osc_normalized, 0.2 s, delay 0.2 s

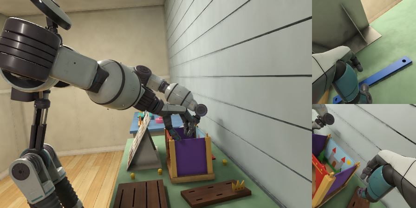R 612 -217 1005, 28 12 -95, 87 39 30, 27, tips 22 34 153, 30 81 155, 6 81 154. L 697 335 794, 0 0 -100, 100 0 0, 25, tips 24 -27 133, 24 -91 138, 8 -55 92. Base. Camera 474 -1225 1252, 4 99 -11, 100 -5 -9

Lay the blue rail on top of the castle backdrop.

[0.000, 0.000, 0.000, 0.000, 0.000, 0.000, 0.55, 0.000, 0.000, 0.000, 0.000, 0.000, 0.000, 0.000, 0.000, 0.000, 0.001, -0.001, -0.007, 0.000, 0.000, 0.000, 0.66, 0.000, -0.012, -0.001, 0.006, 0.021, -0.005, 0.000, 0.000, 0.000, 0.000, 0.000, 0.000]
